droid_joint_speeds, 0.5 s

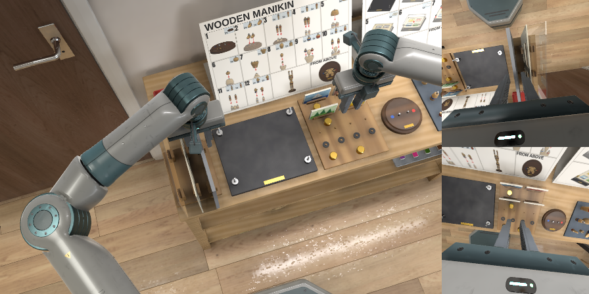R joints 95 46 -96 99 93 -87 52, 627 -276 168, 0 0 -100, 1 -100 0, 25. L joints 91 30 -83 97 92 -97 -113, 623 126 210, 0 0 -100, 0 100 0, 32. Torso joints 663. Base. Camera 218 136 1233, 35 -5 -94, -28 -96 -5

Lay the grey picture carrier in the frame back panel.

[0.00, 0.00, 0.00, 0.00, 0.00, 0.00, 0.00, 0.81, -0.04, 0.01, -0.01, 0.01, -0.03, 0.02, 0.00, 0.75, 0.000, 0.000, 0.000, 0.000]
